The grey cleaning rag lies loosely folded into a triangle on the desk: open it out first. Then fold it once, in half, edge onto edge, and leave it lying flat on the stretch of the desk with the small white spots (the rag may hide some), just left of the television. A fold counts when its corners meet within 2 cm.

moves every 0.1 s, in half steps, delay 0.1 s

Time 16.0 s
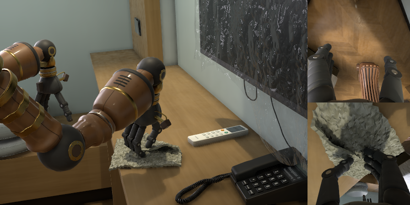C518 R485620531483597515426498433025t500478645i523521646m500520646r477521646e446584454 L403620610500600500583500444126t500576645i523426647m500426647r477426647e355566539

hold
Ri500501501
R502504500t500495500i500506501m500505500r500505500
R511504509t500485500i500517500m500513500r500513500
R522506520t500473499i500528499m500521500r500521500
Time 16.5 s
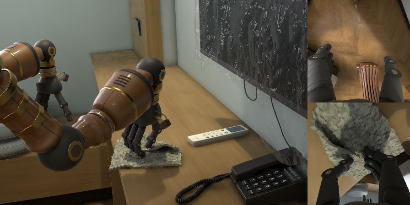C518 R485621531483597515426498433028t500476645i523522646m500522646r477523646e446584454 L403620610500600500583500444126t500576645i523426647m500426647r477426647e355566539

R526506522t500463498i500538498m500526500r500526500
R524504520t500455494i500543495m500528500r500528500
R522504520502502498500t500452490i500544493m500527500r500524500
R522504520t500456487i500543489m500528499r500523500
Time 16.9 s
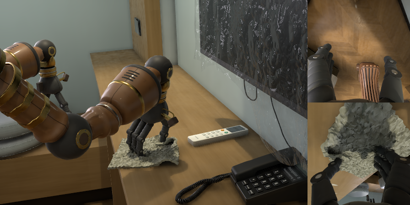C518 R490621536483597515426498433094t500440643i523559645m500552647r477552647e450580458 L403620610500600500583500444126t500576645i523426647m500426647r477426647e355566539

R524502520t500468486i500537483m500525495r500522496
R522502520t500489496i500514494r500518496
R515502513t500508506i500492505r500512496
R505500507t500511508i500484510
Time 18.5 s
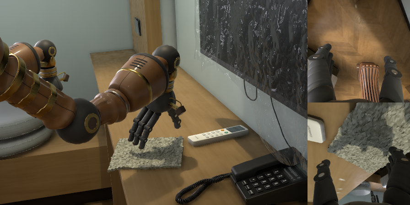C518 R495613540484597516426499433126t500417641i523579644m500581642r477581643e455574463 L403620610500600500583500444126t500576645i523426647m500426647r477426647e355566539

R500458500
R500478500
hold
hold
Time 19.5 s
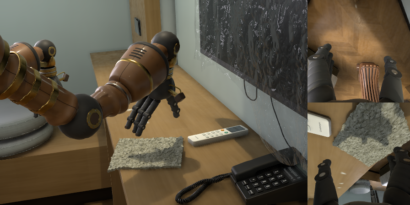C518 R496606540484597516426499433126t500420643i523590638m500578644r477591638e456572464 L403620610500600500583500444126t500576645i523426647m500426647r477426647e355566539

Ri500508494r500508493
Ri500505496
Ri500504497
Rt500503500m500498500
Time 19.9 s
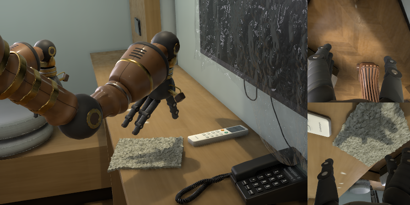C518 R496606540484597516426499433126t500424645i523601630m500574647r477601630e456572464 L403620610500600500583500444126t500576645i523426647m500426647r477426647e355566539

R498500496500504500500t500511500m500490500
R497500494500512500500t500512500m500488500
R495500490500522502500t500510499m500489499
R493500485500530502500t500508499m500489499
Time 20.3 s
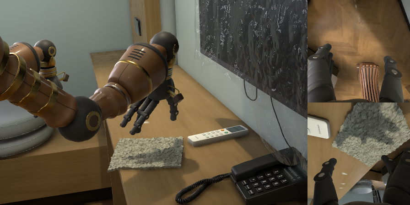C518 R495606540485597517421499438112t500434646i523603629m500564647r477602629e455573464 L403620610500600500583500444126t500576645i523426647m500426647r477426647e355566539

R493500485502534502500t500507500m500489500
R493500485502534504500t500506500m500488500
R493502485500534504500t500507499m500487500
R491500483500534502500t500507499m500488500 L500498498
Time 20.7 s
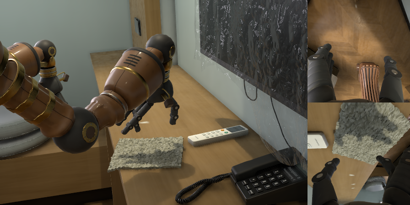C518 R494606537487597521408497460092t500441646i523603629m500551647r477602629e454577459 L403620610500600500583500444126t500576645i523426647m500426647r477426647e355566539

R491500483500534502500t500508499m500488500
R495502484500534504500t500508500m500488500
R495502486500534504500t500509500m500495500
R493502485500534502500t500510500m500495500
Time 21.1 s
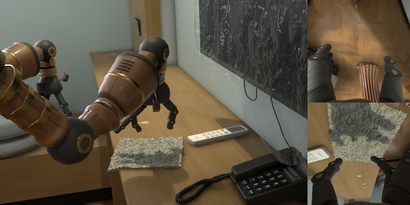C518 R492607533492597524401495486069t500449645i523603629m500537646r477602629e451581455 L403620610500600500583500444126t500576645i523426647m500426647r477426647e355565539

R491502483500534502500t500510500m500497500
R491500483502534504500t500509500
R491500485502534504500t500502500 L496500500
R493500487500532502500t500508499i500498501m500485497r500498502
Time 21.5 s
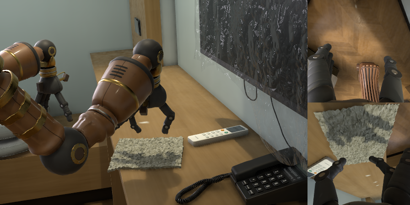C518 R491607530496596526401492513056t500459645i523603629m500534647r477602629e449585450 L403620610500600500583500444126t500576645i523426647m500426647r477426647e355565539

R493502485500532502500t500504500i500499500m500499500r500501500
R491502485500534502500t500505500i500500499 L500498498
R491502485500534504500i500502499
R493500485500534504500t500502500i500501500
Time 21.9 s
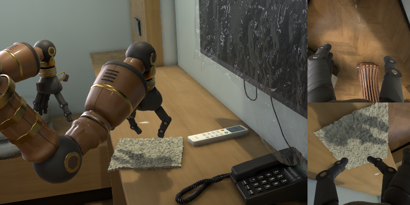C518 R489608527501596527408491538049t500464645i523601629m500530646r477603629e445588447 L403620610500600500583500444126t500576645i523426647m500426647r477426647e355566539

R493502483500534502500i500501500
R491502485500534502500m500501500
R493500485500534502500
R493500485500534504500
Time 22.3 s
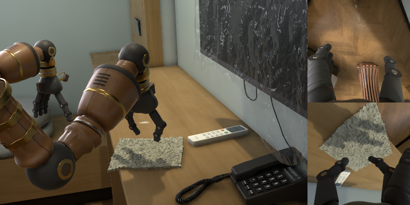C518 R488608523506596526421489560049t500465645i523603629m500532646r477603629e442590445 L403620610500600500583500444126t500576645i523426647m500426647r477426647e355566539

R493500485500534504500
R493502485500534502500
R493502485500534502500
R491500487502534502500
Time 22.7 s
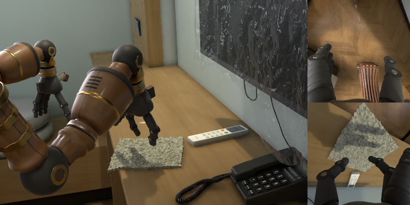C518 R486608520510597524440487579050t500465645i523603629m500532646r477603629e439592443 L403620610500600500583500444126t500576645i523426647m500426647r477426647e355566539

R493500485502534502500
R493502485500534502500
R493502485500534504500
R493500485500534504500
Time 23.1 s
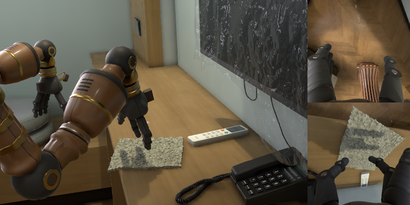C518 R485609517514597521463486592050t500465645i523603629m500532646r477603629e435593442 L403620610500600500583500444126t500576645i523426647m500426647r477426647e355566539

R493500485500534502500
R491502485500534502500
R493502485500534502500
R493500487500534502500
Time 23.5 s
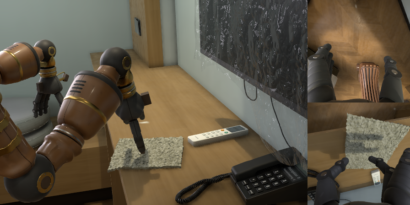C518 R484609514517597517489485598050t500465645i523603629m500532646r477603629e432594442 L403620610500600500583500444126t500576645i523426647m500426647r477426647e355566539

R493500489500528502500
R495500490500522502500
R499500494500512502500
hold
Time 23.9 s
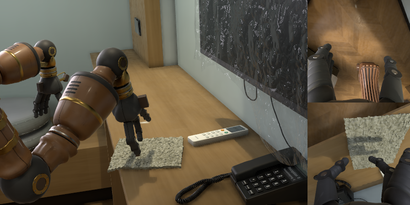C518 R483609511519597513509485598050t500465645i523603629m500532646r477603629e429595442 L403620610500600500583500444126t500576645i523426647m500426647r477426647e355566539

R500498498500500500500
R498500502
hold
hold
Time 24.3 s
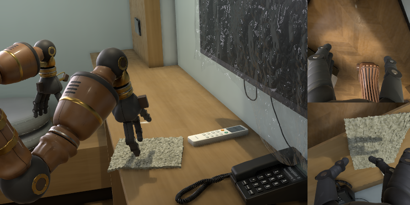C518 R482609511519597513510485598050t500465645i523603629m500532646r477603629e429595442 L403620610500600500583500444126t500576645i523426647m500426647r477426647e355566539

R504506498496500500500
R508518499490500501500
R512532499484498503500
R516544497480498502500 L502500500
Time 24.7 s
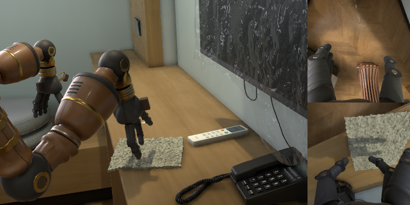C518 R484612511518598508509490599050t500465645i523603629m500532646r477603629e430594443 L403620610500600500583500444126t500576645i523426647m500426647r477426647e355566539

R514542497484498501500
R506532499492498499500
R500522500
R498514498
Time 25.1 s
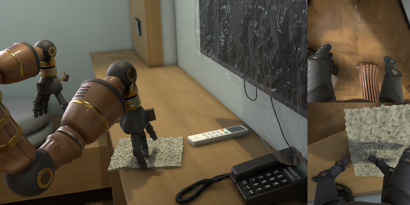C518 R486621511517598498508500600050t500465645i523603629m500532646r477603629e431593445 L403620610500600500583500444126t500576645i523426647m500426647r477426647e355566539

R500508498500500500500
hold
hold
Rt500505500m500496501
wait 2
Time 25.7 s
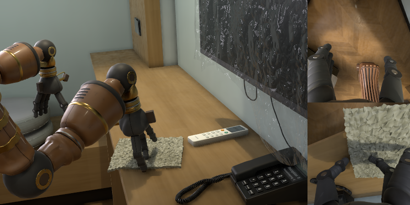C518 R486622511518598499508500600049t500466645i523603629m500532646r477603629e431594445 L403620610500600500583500444126t500576645i523426647m500426647r477426647e355566539

Rt500505500m500495500
Rt500505500
Rt500505500m500495500
Rt500505500m500495500
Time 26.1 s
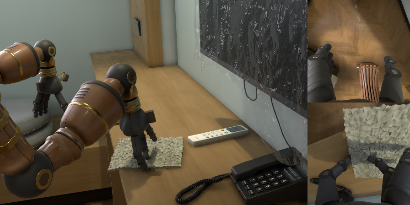C518 R486622511518598499508499600041t500471645i523603629m500530646r477603629e431594445 L403620610500600500583500444126t500576645i523426647m500426647r477426647e355566539

Rt500505500
Rt500505500m500496500
Rt500505500m500496500
Rt500505500m500496500
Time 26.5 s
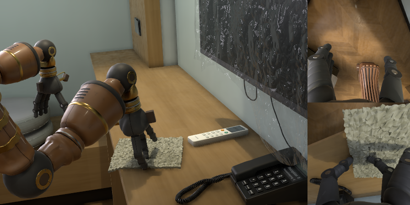C518 R486622511518598499508499600033t500477645i523603629m500528646r477603629e431594445 L403620610500600500583500444126t500576645i523426647m500426647r477426647e355566539

Rt500505500
Rt500505500m500496500
R500506500t500505500 L500500500
Rt500504500m500496501 L502500500
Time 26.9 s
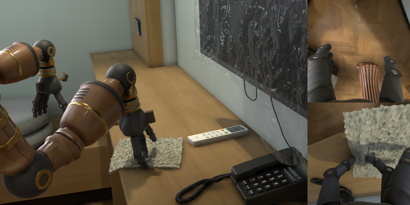C518 R486622511518598499508499600026t500482645i523603629m500525646r477603629e430594445 L402620610500600500583500444126t500576645i523426647m500426647r477426647e354566539

R500504498t500504500 L502500500
Rt500505500m500497501
R500506496m500496500
Rt500505500m500495500
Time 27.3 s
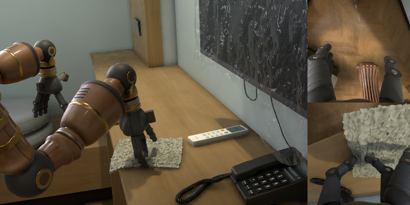C518 R486622511518598499508500600019t500486645i523603629m500523646r477603629e431594445 L403620610500600500583500444126t500576645i523426647m500426647r477426647e355566539

Rt500505500
Rt500505500m500496500
Rt500505500m500496500
Rt500505500
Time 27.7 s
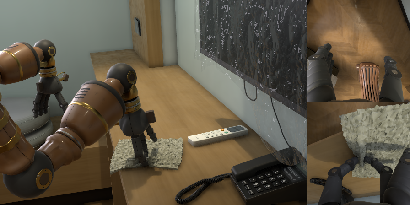C518 R486622511518598499508500600010t500491645i523603629m500519646r477603629e431594445 L403620610500600500583500444126t500576645i523426647m500426647r477426647e355566539

Rt500505500m500496501 L500500500
Rt500505500
Rm500495500
Rt500508496i500499501m500488496r500498501
Rt500519489i500496503m500472487r500496504
Rt500527482i500493506m500460476r500494505
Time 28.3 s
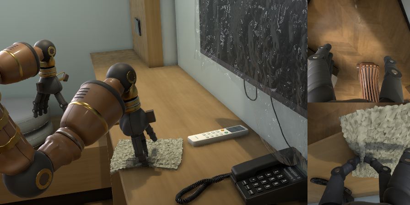C518 R486621511518598499508500600005t500495646i523603629m500518647r477602629e431594445 L403620610500600500583500444126t500576645i523426647m500426647r477426647e355566539

Rt500527482i500493505m500459475r500494505
R500496502498500500500i500494505m500460476r500494505
R499484510i500494505r500494505
R502468520500502496500i500493504r500493505
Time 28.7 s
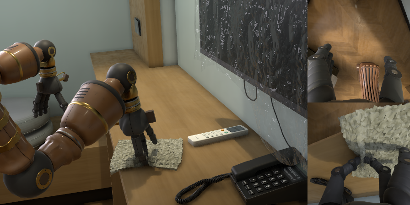C518 R486621511518598498508500600002t500497644i523595635m500516646r477596635e431593445 L403620610500600500583500444126t500576645i523426647m500426647r477426647e355566539

R503454530501502494500i500493505r500493505
R502454542500502496500r500496503
R503462558i500493504r500496502
R506484567502500496500i500497502r500498501
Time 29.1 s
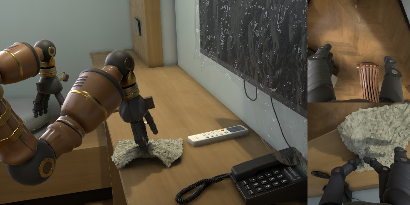C518 R487613518520598498509500600002t500497644i523589640m500516646r477589640e431590453 L403620610500600500583500444126t500576645i523426647m500426647r477426647e355566539

R504508569503500494500r500499500
R503524558503500494500i500498501r500497502
R504530549i500499500r500496502
R503530536 L498498500
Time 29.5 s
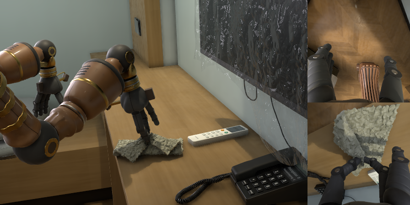C518 R488614532523597499509499600002t500497644i523585642m500516646r477587641e431584464 L403620610500600500583500444126t500576645i523426647m500426647r477426647e355566539

R500524522i500499500
R499514510i500497501r500498501 L500498498
R497506506i500496502r500497501 L498500500
Ri500496502
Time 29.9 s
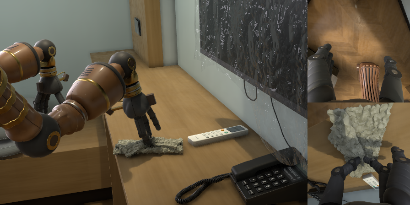C518 R488619538524597500509498600002t500497644i523583643m500516646r477583643e431582466 L403620610500600500583500444126t500576645i523426647m500426647r477426647e355566539

Ri500496502r500497501
Rr500497501
Rr500498501
hold
R502498496
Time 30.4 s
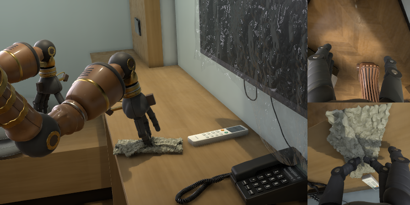C518 R488619538524597500509498600002t500497644i523578645m500516646r477578645e431582466 L403620610500600500583500444126t500576645i523426647m500426647r477426647e355566539

hold
hold
R502500504
R501500512
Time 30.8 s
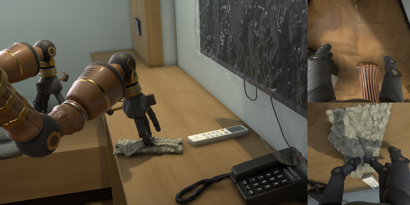C518 R488619538524597500509498600002t500497644i523578645m500516646r477578645e431582466 L403620610500600500583500444126t500576645i523426647m500426647r477426647e355566539

R500498520
R502498526
R502498524
R501500516
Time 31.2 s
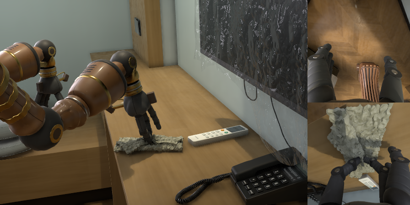C518 R489619543524597500509498600002t500497644i523578645m500516646r477578645e433579469 L403620610500600500583500444126t500576645i523426647m500426647r477426647e355566539

hold
hold
R500496498 L498496498
R500498500 L500498500
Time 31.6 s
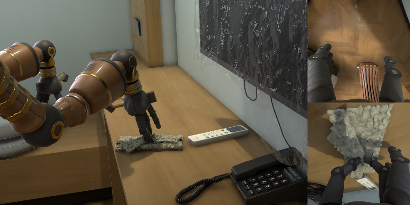C518 R488619544524597500509498600002t500497644i523578645m500516646r477578645e433578471 L402620610500600500583500444126t500576645i523426647m500426647r477426647e354566539

R502500500 L504502502
hold
hold
hold
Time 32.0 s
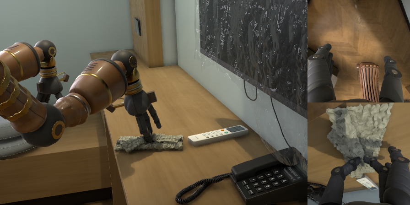C518 R489619544524597500509498600002t500497644i523578645m500516646r477578645e433577471 L403620610500600500583500444126t500576645i523426647m500426647r477426647e355565539

R500500500
R498500500t500521486i500502499m500465480r500502499
Rt500498497i500512494m500487494r500512494
Rt500476501i500518489m500514500r500514492
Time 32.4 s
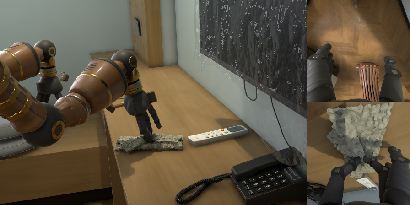C518 R489619544524597500509498600002t500497644i523579645m500516646r477578645e433577471 L403620610500600500583500444126t500576645i523426647m500426647r477426647e355566539

R500500500t500463501i500516490m500525501r500517489
Rt500462500i500512491m500530501r500513491
Rt500474499i500510492m500519500r500511492
Rt500488499m500507500r500508494 L500498500
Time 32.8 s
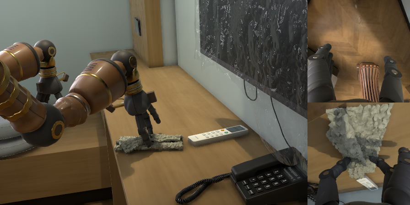C518 R489619544524597500509498600057t500464646i523597634m500539647r477597634e433577471 L403620610500600500583500444126t500576645i523426647m500426647r477426647e355566539

hold
Rm500499500
Rm500499500
R500498504
R501498510
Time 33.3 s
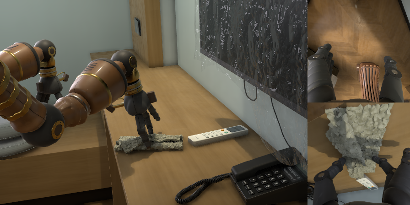C518 R489619544524597500509498600067t500457645i523602629m500542646r477603629e433577471 L403620610500600500583500444126t500576645i523426647m500426647r477426647e355566539

R502496520502500498500
R501496528504500498500
R501496532504500498500
R503494534
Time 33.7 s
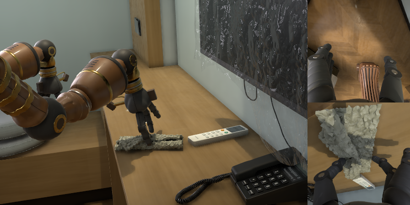C518 R489619549525597501509496600067t500457645i523602629m500541646r477603629e434575473 L403620610500600500583500444126t500576645i523426647m500426647r477426647e355566539

R503494534504500498500
R503496536
R501496534504500498500
R501494534504500498500
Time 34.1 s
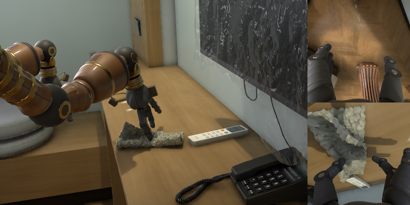C518 R490618557526597503510494599067t500457645i523602629m500541646r477603629e436569478 L403620610500600500583500444126t500576645i523426647m500426647r477426647e355566539

R501494530504500498500
R502496524 L498500500
R501498516502498500500
hold
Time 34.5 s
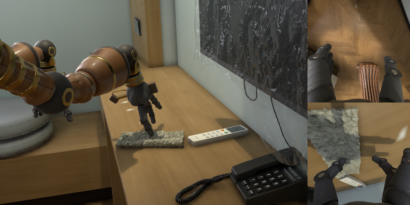C518 R491617563527596505509492599067t500457645i523602629m500541646r477603629e438563482 L403620610500600500583500444126t500576645i523426647m500426647r477426647e355566539

R500498500502500500500
hold
R500500498 L500498500
R501502508
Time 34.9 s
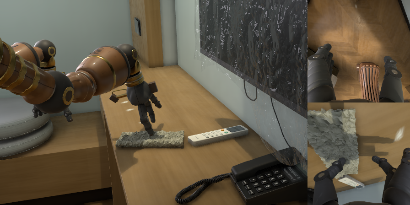C518 R491617564526596506509491599067t500457645i523602629m500541646r477603629e438562483 L403620610500600500583500444126t500576645i523426647m500426647r477426647e355566539

R503504530
R505506537
R502512520
R500514504
